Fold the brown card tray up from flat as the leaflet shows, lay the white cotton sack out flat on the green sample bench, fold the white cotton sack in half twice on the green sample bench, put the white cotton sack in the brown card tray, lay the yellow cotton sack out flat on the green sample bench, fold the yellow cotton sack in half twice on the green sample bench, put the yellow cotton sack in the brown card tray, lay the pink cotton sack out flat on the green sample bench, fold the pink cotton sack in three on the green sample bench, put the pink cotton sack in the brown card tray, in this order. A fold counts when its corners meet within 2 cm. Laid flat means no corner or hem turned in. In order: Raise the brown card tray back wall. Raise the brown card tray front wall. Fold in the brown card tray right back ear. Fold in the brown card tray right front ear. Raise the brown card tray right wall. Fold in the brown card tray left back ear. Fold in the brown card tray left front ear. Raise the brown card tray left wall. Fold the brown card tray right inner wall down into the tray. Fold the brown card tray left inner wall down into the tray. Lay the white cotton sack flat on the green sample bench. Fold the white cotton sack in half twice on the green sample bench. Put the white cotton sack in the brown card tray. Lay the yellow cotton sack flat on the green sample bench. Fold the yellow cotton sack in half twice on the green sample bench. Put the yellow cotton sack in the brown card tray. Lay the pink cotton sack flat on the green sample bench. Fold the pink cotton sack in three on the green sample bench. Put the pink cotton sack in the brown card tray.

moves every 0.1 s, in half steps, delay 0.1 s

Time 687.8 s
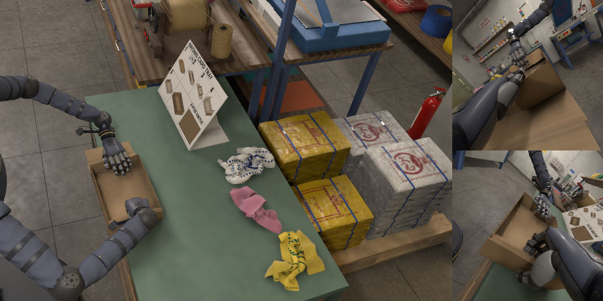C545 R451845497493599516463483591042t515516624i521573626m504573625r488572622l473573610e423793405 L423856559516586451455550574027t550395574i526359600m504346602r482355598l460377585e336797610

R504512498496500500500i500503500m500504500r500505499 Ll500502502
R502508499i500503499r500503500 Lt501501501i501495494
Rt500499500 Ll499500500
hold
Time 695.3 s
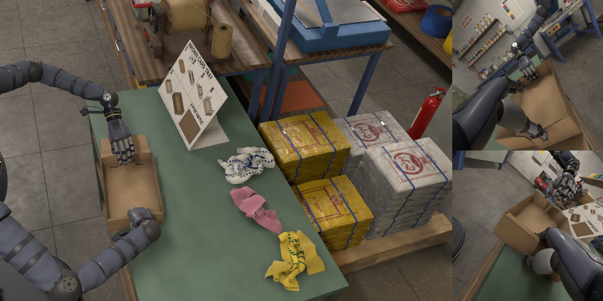C545 R454850491491598518464480591002t517552620i521570625m504569624r487567621l473571609e421795402 L431828557515593465463538585096t521507625i521393624m504393625r487390621l470395602e343781616

L526498476503506501500r500501500
R500500500 L547496456505512502500
L566494440506516504500e591494458
L575492432508516503500
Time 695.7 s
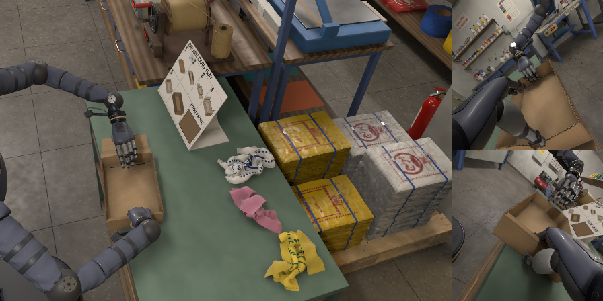C545 R454850492491598518464480591003t517552621i521570625m504568623r488567620l473571609e421795402 L436828552513593467466536587096t515512623i521394624m504393625r488393622l472395602e351782613

L579492431509516500500
L576492430509518500500
L576492430508518503500
L568504427507514501500e589484405
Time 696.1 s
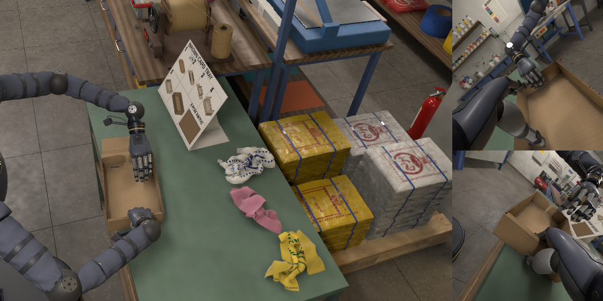C545 R454850491491598518464480591003t517552621i521570625m504568623r488567620l473571609e421795402 L453827537507595471478530593096t515512623i521394624m504393625r488393622l472395602e373780598

L560516424504510500500
L545524434
L527526448502500499500
L514520470
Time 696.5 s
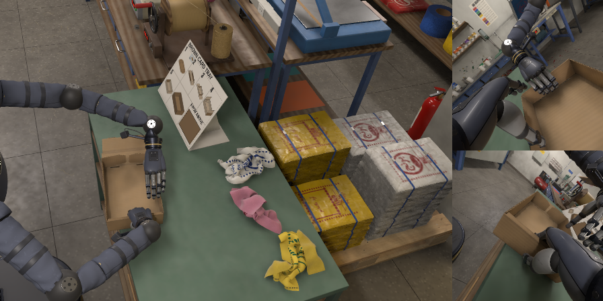C545 R454850491491598518464480591003t517552621i521570625m504568623r488567620l473571609e421795402 L465829521503596473486527595096t515512623i521394624m504393625r488393622l472395602e389778577

Rt499521488r501495498 L503508489
hold
hold
L500500500
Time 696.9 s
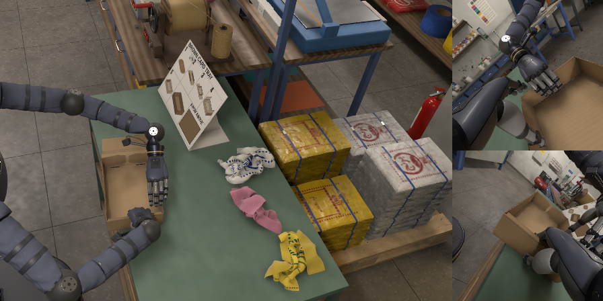C545 R454850491491598518464480591003t517552621i521570625m504568623r488567620l473571609e421795402 L467832517504597474485526595096t515512623i521394624m504393625r488393622l472395602e390779573

hold
hold
L502506495503502501500
L502512490503504501500
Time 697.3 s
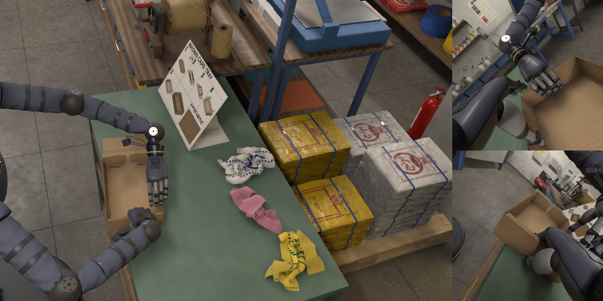C545 R454850491491598518464480591003t517552621i521570625m504568623r489567620l473571609e421795402 L467832517504597474485526595096t515512623i521394624m504393625r488393622l472395602e390779573

L502516486504504500500
L502518486504502500500
L500516491503502501500
L500516500
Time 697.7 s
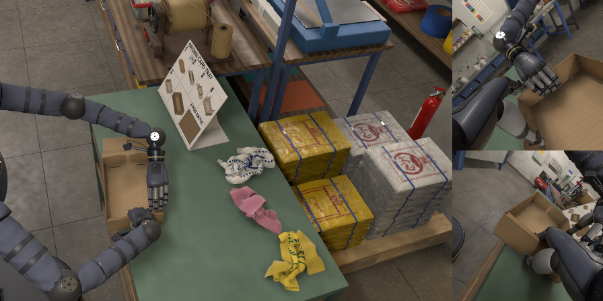C545 R454850491491598518464480591003t517552621i521570625m504568623r489567620l473571609e421795402 L468836514503597477487523596096t515512623i521394624m504393625r488393622l472395602e392780568

L500514500
L500512500
L498512501m500501500
L498516501
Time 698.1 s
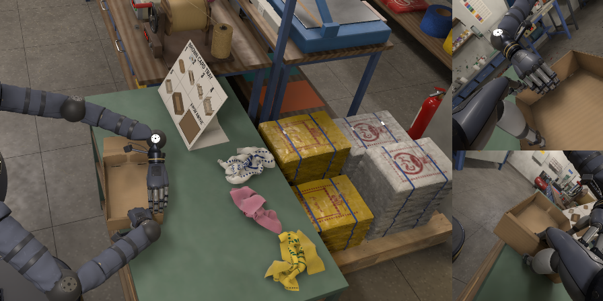C545 R454850491491598518464480591003t517551621i521570625m504568623r489566620l473571609e421795402 L468838514503597477488523596096t515512623i521394624m504392625r488393622l472395602e392781566

L498518501m500503501
L498518501m500505502
Lm500507502
Rt499523487m501491496r500495498 L498514501m500509503
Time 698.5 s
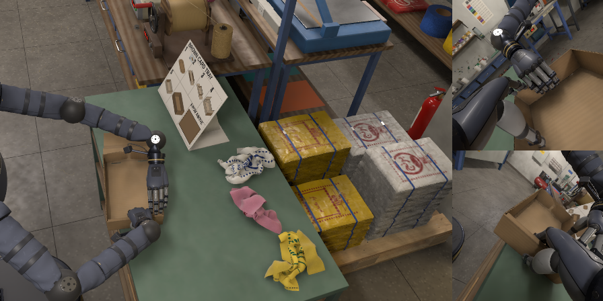C545 R454850491491598519464480591003t517551621i521569625m504568623r489566620l473571609e421795402 L468839514503597475488525596096t515512623i521394624m504388623r488393622l472395602e392782565

Lm500510503
Lm500511503
Lm501513503
Lm501514503
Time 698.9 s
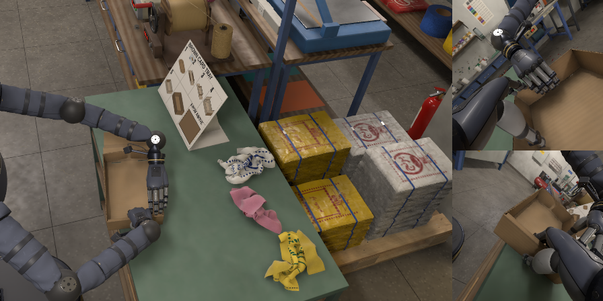C545 R454850491491598519464479591003t517551621i521569625m504568622r488565619l473571609e421795402 L468839514503597475488526596096t515512623i521394624m504388624r488393622l472395602e392782565

Rt498520488i499481493m501493496r500496499 L499512503508500503500m501514503
Rt497516491i499483494m501494497r500497499 L499510503514500502500m501515503
Rt496512494i499485496m500495498 L500506504522500504500m500515503
Rt496510495i500487496m500496499r500498499 L500500504530500507500
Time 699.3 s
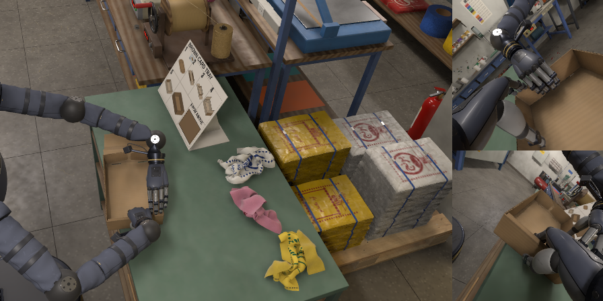C545 R454850492491598519464480591003t517551621i521569625m505568622r488566620l473571609e421795403 L468838514504597477488524596096t515512623i521394624m504391624r488393622l472395602e392781565

Rt497509495i500488496m500497499 L503498505535500507500m500514503e517460489
Rt497508496r500498500 L503502505534500505500m499513503
Ri500489497m500497499r500499500 L504508507530500505500m499512503
Rt498509496l500499500 L502518508
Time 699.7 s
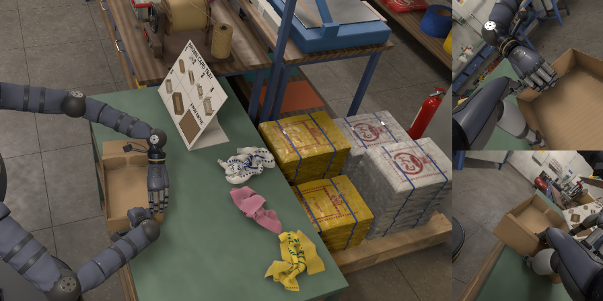C545 R454850491491598518464480591004t516550621i520569624m505568623r488566620l473571609e421795402 L468835514501600496488504599096t515512623i521394624m506394625r488393622l472395602e395774564

Rr500498499 L501526511m498512503
L499530512
L499532512511498503500m497512503
Rr500499500
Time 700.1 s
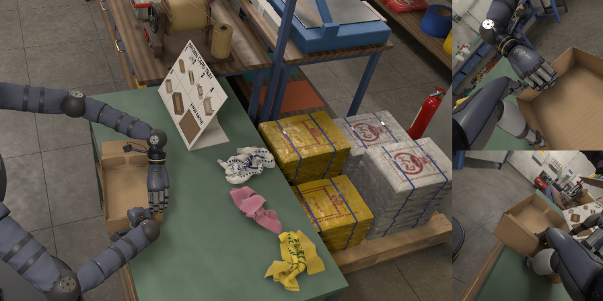C545 R454850491492598518464480591004t516549621i520569625m505568623r488566620l473570609e421795402 L468835514501600498488502599096t515512623i521394624m505393625r488393622l472395602e396773563

Rt499509496
hold
Lm497513503
hold
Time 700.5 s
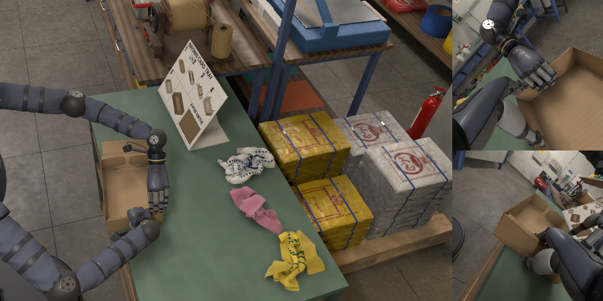C545 R454850491492598518464480591005t515549621i520569625m505568623r488567620l473570609e421795402 L468835514501600497488503599096t515512623i521394624m505393625r488393622l472395602e396773564

hold
Rt499508497i501490497 L501532511m497513503
Rt499507498i501491498m500498500 L502534513
Rt499506498i501492498m500499500r500499500 L502538513515498503500m496513503
L502540513516498505500
L502542513516498505500
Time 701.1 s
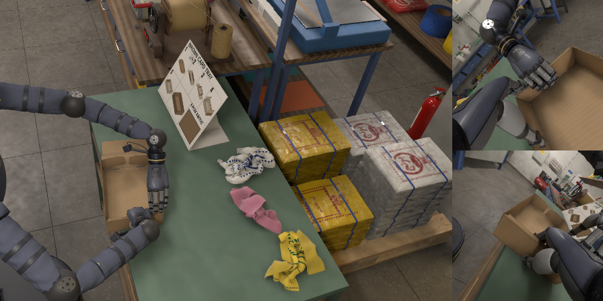C545 R454850491492598519464480591005t515548622i521569625m505568623r488566620l473570609e421795402 L468835514502600497489503599096t515512623i521394624m505393625r488393622l472395602e396774563

hold
Ri499493498 L502542513
hold
Rt500506498 Lm496514504
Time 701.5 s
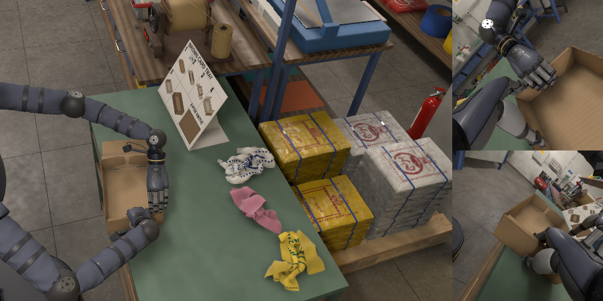C545 R453850491492598519464480591005t515548622i521569625m505568623r488566620l473570609e421795402 L468835515502600497489503599096t515512623i521394624m504393624r488393622l472395602e395774563

hold
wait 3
R510506502 Lm496515505
R511508503
hold
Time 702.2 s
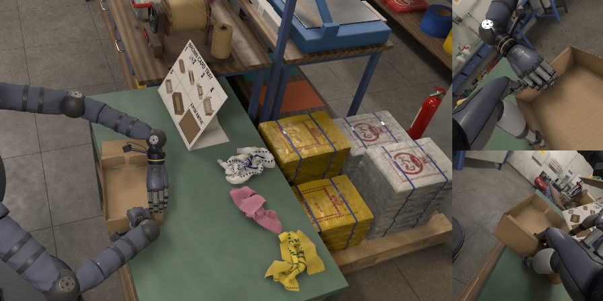C545 R454850491492598519464480591006t515548623i521569625m505568623r488566620l473570609e421795403 L468835515502600497489503599096t515512623i521394624m504393625r488393622l472395602e395774563

hold
R508506503498504501500i500494499 L503532510
R506502504497508499500t500503499i500497499r500500501 L503518510
R505500504495512498500t500499500i500501500m500501500r500501500 L504496507512498505500m497515503
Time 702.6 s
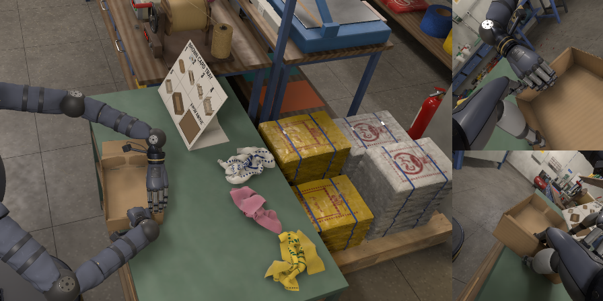C545 R454850491492598518465480592006t515548623i521569625m505568623r488566620l473570609e421795403 L468834515502600498489502599096t515512623i521394624m503394626r488393622l472395602e395774564

R503496505490516498500t500498500i500502500m500502500r500502500l500502500e503482487 L504476507
R498490505487518497500t500497500i500503500m500503500r500502499l500504500 L498456505505498502500m499510500
R494482505489516497500t500496500i500504500m500504500r500503500l500505500 L490446507500498500500m501492497
R491464505489510497500t500482501i500510501m500510501r500508500l500509500 L477454534498494501500m501487497e482476561
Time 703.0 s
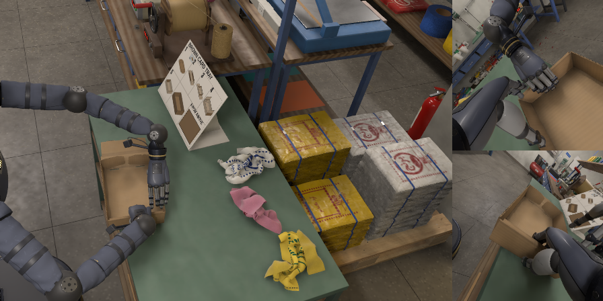C545 R454849493495599512476488596012t515545623i521572625m505571623r487570621l473573609e422792400 L468828516500600500488500599096t515512623i521394624m501408628r487393622l472395602e396770567

R496444506489506497500t500468501i500518501m500518502r500516501l500516500 L465468563500490500500m502490498e467478589
R499432507489502497500t500464501i500524501m500525502r500522501l500517499 L456478585500488500500m502494499e451486601
R498430510489500497500t500467500i500521499m500524500r500522501l500518495 L450482595498488501500m502497499e443488599
R497442515490500498500t500471499m499517500r500521500l500513495 L449486598498490501500
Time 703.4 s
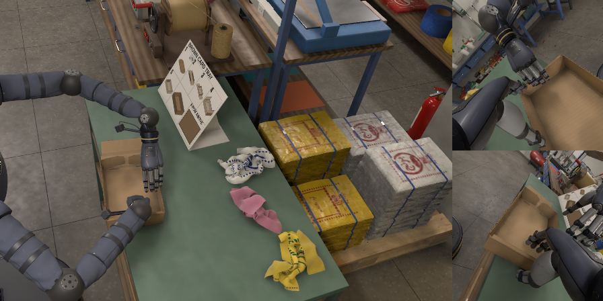C545 R453836493499600504479496598068t515511625i521595626m505594626r487590622l473591608e424786399 L460821530500600500481500598096t515512623i521394624m503395626r487393622l472395602e389766584

R494460523i500508498l499510495 L450494595498492501500
R494480532498502501500l499506497 L452502594498494501500
R494496541 L454508595498494501500
R494504546500504500500 L453512598e440498551
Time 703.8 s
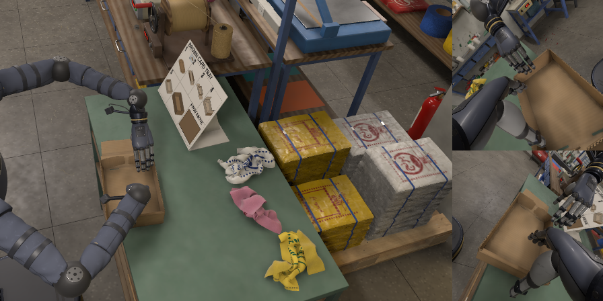C545 R452829499499600500480500598096t515488623i521606624m504606626r487606622l472603603e428783403 L449820551501600499475501597096t515512623i521394624m504393625r487393622l472395602e375766602

R492504547502504499500 L453512598498496501500
R491502545 L453510598498496501500
R491502545502502499500 L452510596498496501500
R491504545502504499500 L453510598
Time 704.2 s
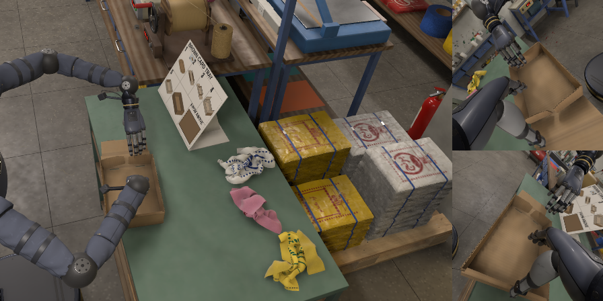C545 R451829509499600501482499598096t515488623i521606624m504606626r487607622l472605602e430785411 L439822573501600497472503596096t515512623i521394624m504393625r487393622l472395602e361766612

R492508542 L455514597498498501500e447498525
R494522532 L457520596498498501500e458496519
R495538521 L461526596500498500500
R497552511501502502500 L465534594
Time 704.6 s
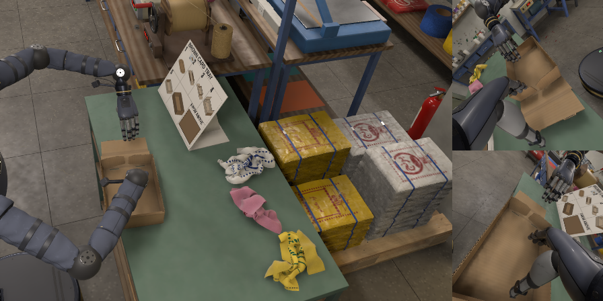C545 R450833517499600501484499599096t515488623i521606624m504606626r487607622l472605602e432787418 L430826594501600496470504595096t515512623i521394624m504393625r487393622l472395602e349767618

R498558505e492518506 L468538591
R501556502 L472534577
R499550503 L479524560
R498542501 L489512535
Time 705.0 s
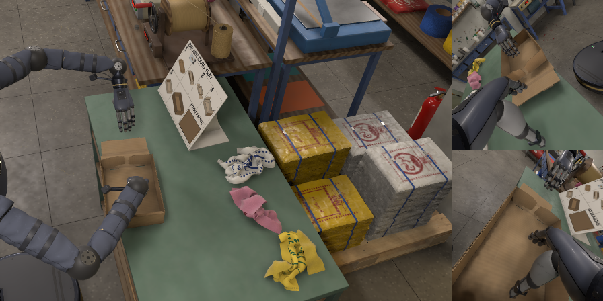C545 R449845519498600502485498599096t515488623i521606624m504606626r487607622l472605602e430791420 L423833612501600496470504595096t515512623i521394624m504393625r487393622l472395602e345769619

R499534498
R499530498 L500502500
R499530498
R499530498
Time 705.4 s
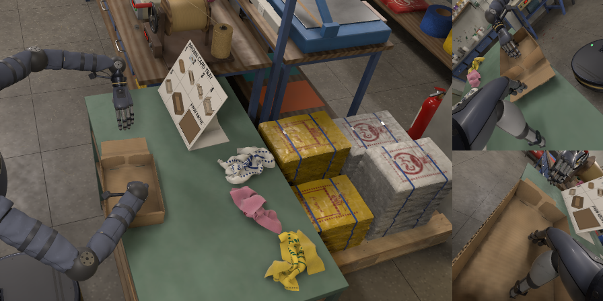C545 R449851519498600502485497599096t515488623i521606624m504606625r487607622l472605602e428795421 L422834615501600496470504595096t515512623i521394624m504393625r487393622l472395602e346770619

R499534498
R500536496
Rt500503501
Rt500504501m500503501
hold
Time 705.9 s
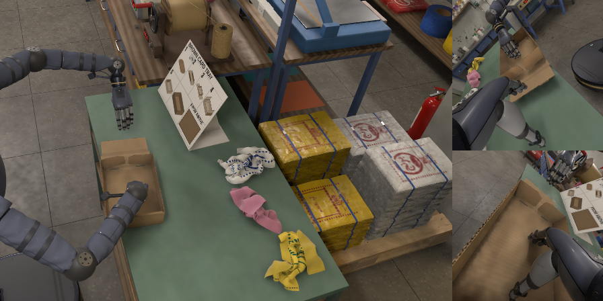C545 R449851519500600504485496599096t515485622i521606624m504604624r487607622l472605602e428796421 L422834615501600497470504595096t515512623i521394624m504393625r487393622l472395602e346770618

Rt500505501m500504501
Rt500506502 L505502502
L507502501
Rt500506502m499504502 L509502504
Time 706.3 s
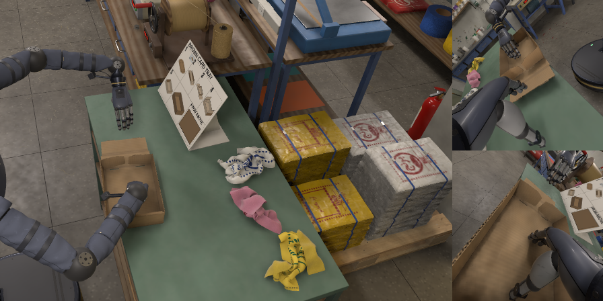C545 R449851519500600504485496599096t515485622i521606624m505605624r487607622l472605602e428795421 L422834615501600497470504595096t515512623i521394624m504393625r487393622l472395602e346770618

Rt500507502 L509504504
Rm499505502
R498536496t500507502 L505504502
Rt500507502m498505501
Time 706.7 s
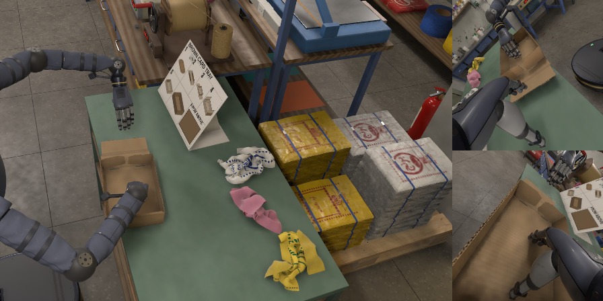C545 R449851519500600504485496599096t515486622i521606624m505606626r487607622l472605602e428795421 L422834615501600497470504595096t515512623i521394624m504393625r487393622l472395602e347770618

hold
Rt500508502m498505500
hold
L506508504
Rm498505500 L505522504501502502500
Rt500507501 L502540504504504503500
Rt500506501m498505500 L502558504506504504500
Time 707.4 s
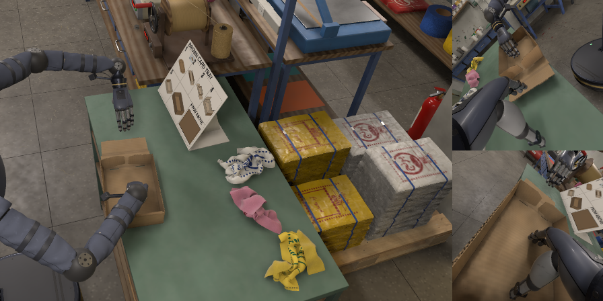C545 R449851519500600504485496599096t515487622i521606624m504606626r487607622l472605602e428795421 L422836615501600497471503596096t515512623i521394624m504393625r487393622l472395602e347771618

L502568504508504503500e512518489
Rt500505501m498505500 L505558497e513514491
L509538491
L510514484496500500500
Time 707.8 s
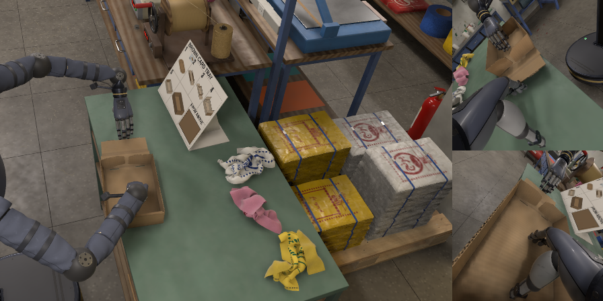C545 R449851519500600504485496599096t515487622i521606624m504607625r487607622l472605602e428795421 L422848614499600501473498596096t515512623i521394624m504393625r487393622l472395602e350775616

L510494479490500498500
L511478474485502497500
L512468471481502494500m501491499
R499536498 L517464462481502494500m501488498
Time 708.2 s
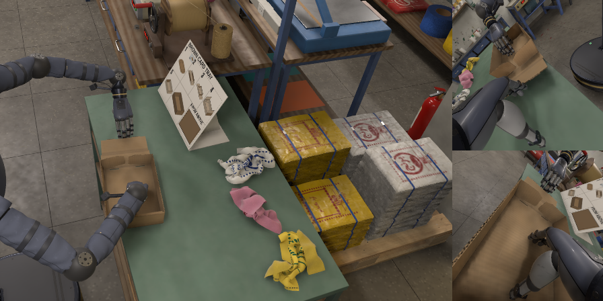C545 R449851519500600504485496599096t515486622i521606624m504606625r487607622l472605602e428795421 L422845611502600494472507596096t515512623i521395624m503403627r487396622l472395602e349776616

L518468455483502497500m501486498r500496499
L519472450489504501500m501485497
L519474450496504502500m501486497r500497499
L518474451m501490497r500500499
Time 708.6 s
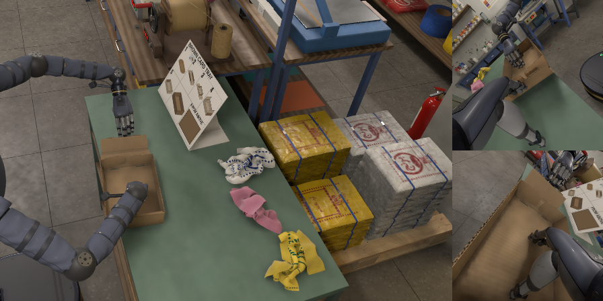C545 R449851519500600504485496599096t515486622i521606624m504606625r487607622l472605602e428795421 L425836602505598483473518595096t515512623i521394624m504392625r487392622l472395602e347775617

L515474454r500501500e496482506
L514474457m501499500e498480505
L518472460m501501500
L516480465m501503501
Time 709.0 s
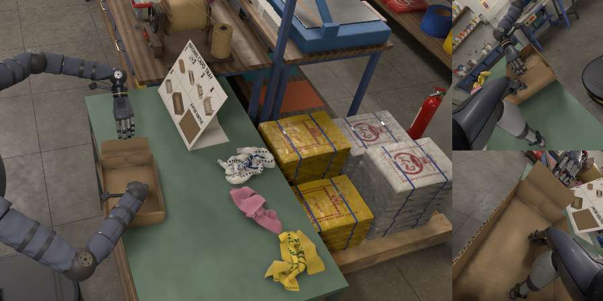C545 R449851519500600503485497599096t515487622i521606624m504607625r487607622l472605602e428795421 L427830592505598483474517595096t515512623i521394624m504387624r488393621l472395602e347772618

L512488476m500503501
L508494489m500503501
L508500498m500502500
Lm499501500
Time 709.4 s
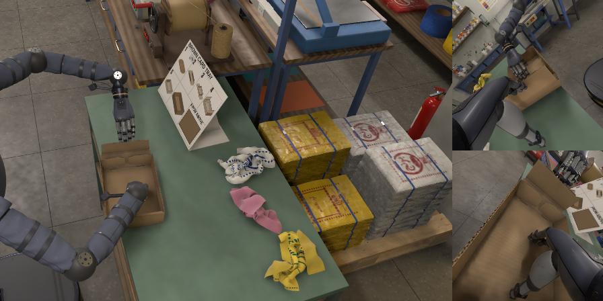C545 R449851519500600503485497599096t515487622i521606624m504607625r487607622l472605602e428795421 L428827587505599484474517595096t515512623i521394624m505393625r488393621l472395602e347771618

hold
Rm499505501
hold
L506506504
L507508505
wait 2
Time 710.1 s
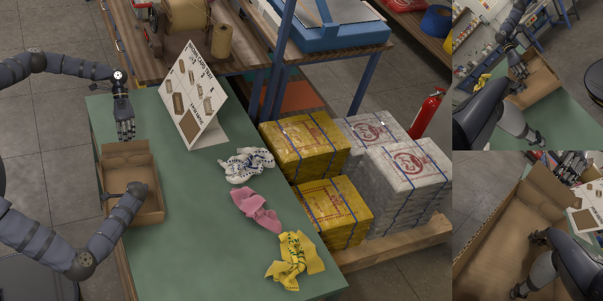C545 R449851519500600504485496599096t515487622i521606624m504606626r487607622l472605602e428795421 L428827587505598483474517595096t515512623i521394624m504394625r488393621l472395602e347771618

Lm499499500
Rm498505500
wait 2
Lm500499500
L507506501
L508504494
L511500481
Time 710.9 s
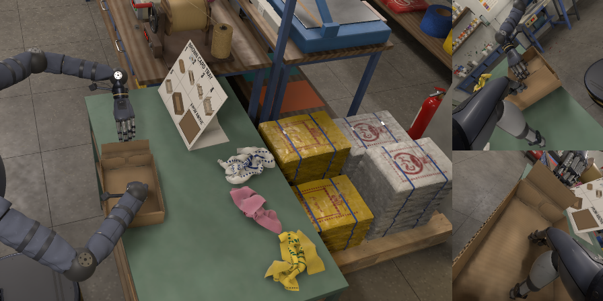C545 R449851519500600504485496599096t515487622i521606624m504607625r487607622l472605602e428795421 L429827587505598483474518595096t515512623i521394624m504393625r488393621l472395602e347771618

L515498468
L517498458
Rm498505500 L518502455
L518510457e517500494
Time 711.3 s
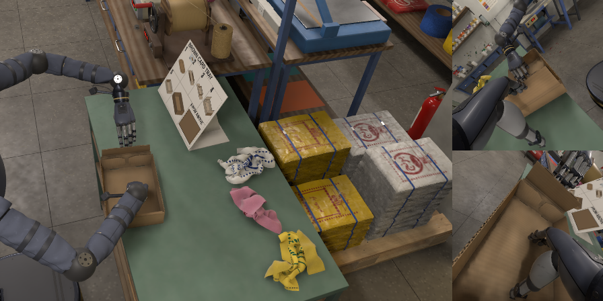C545 R449851519500600504485496599096t515487622i521606624m504607625r487607622l472605602e428795421 L430826579505599483474517595096t515512623i521395624m504394625r488393621l472395602e349771617

L518522460
L515530463
L513540469
L512544476m500495499
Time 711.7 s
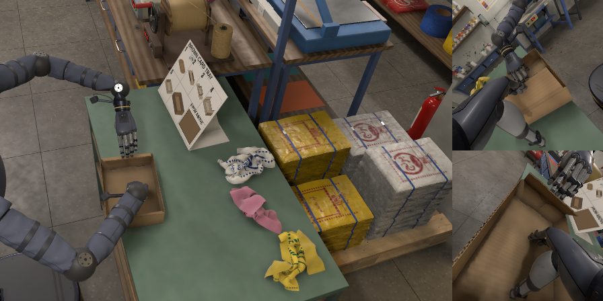C545 R449851519500600504485496599096t515487622i521606624m504607625r487607622l472605602e428795421 L433830570505598483474517595096t515512623i521394624m504397626r488393621l472395602e352773615

L510542484
L507534492m500495499
L506520499
hold
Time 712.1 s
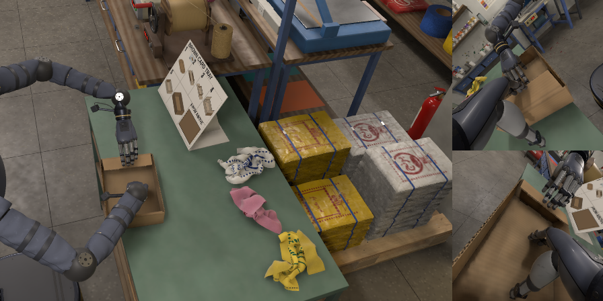C545 R449851519500600504485496599096t515487622i521606624m504607625r487607622l472605602e428795421 L433837566505598483474518595096t515512623i521394624m504392624r488393621l472395602e354777613

Lm500500501
Lm500501501
hold
Lm500502501
hold
Lm500503501
Rm499504500
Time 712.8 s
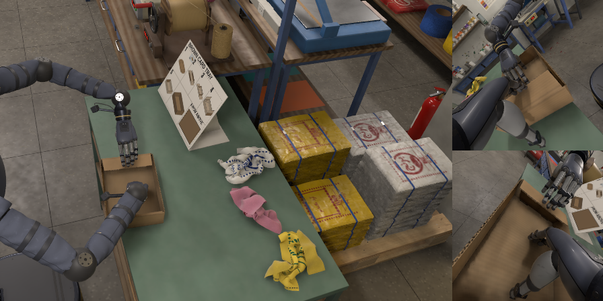C545 R449851519500600504485496599096t515487622i521606624m504607625r487607622l472605602e428795421 L433837566505598483474518595096t515512623i521394624m504391625r488393621l472395602e354777613

Lm500504500
hold
Lm500504500
Lm500504501
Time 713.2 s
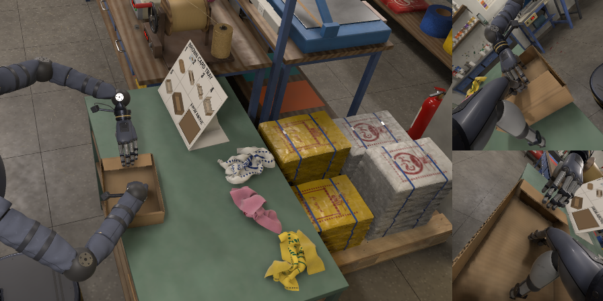C545 R449851519500600503485497599096t515487622i521606624m504607625r487607622l472605602e428795421 L433837566505598483474518595096t515512623i521394624m504392625r488393621l472395602e354777613

hold
Lm500504501
hold
Lm500504501
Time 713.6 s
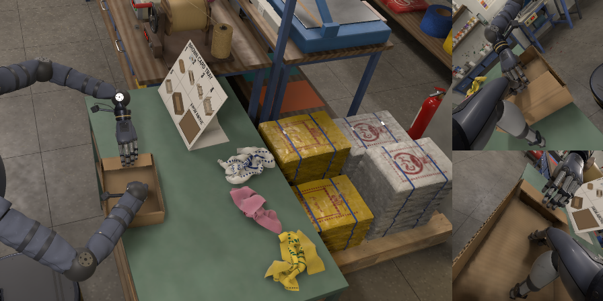C545 R449851519500600503485497599096t515487622i521606624m504607625r487607622l472605602e428795421 L433837566505598483474518595096t515512623i521394624m504393625r488393621l472395602e354777613

hold
hold
Rm498503501 Lm500504501
hold
